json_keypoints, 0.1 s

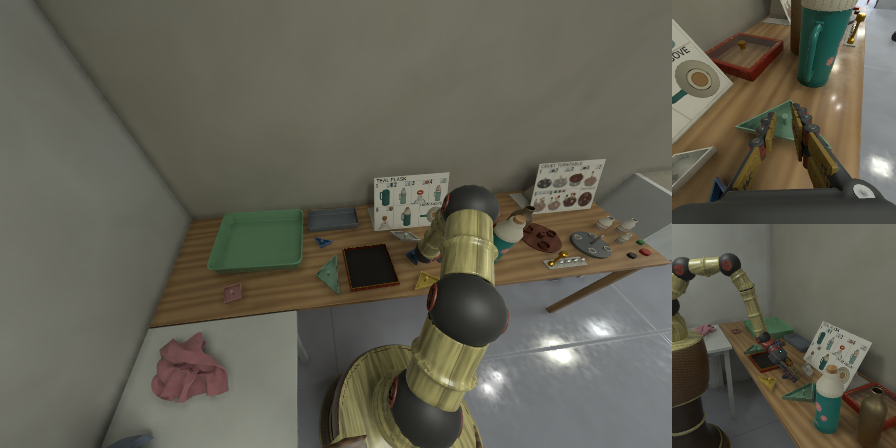R 526 -507 882, 26 -78 -56, -95 -31 0, 25. Base. Camera 54 168 1780, 64 -15 -75, -23 -97 0
{"arm": {"points": [495.3, -412.9, 950.0, 547.5, -500.0, 882.1, 504.8, -514.1, 882.3]}, "base": [0.0, 0.0, 0.000]}

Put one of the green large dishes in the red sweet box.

{"arm": {"points": [496.2, -414.8, 948.9, 548.3, -501.9, 881.1, 505.6, -515.9, 881.3]}}
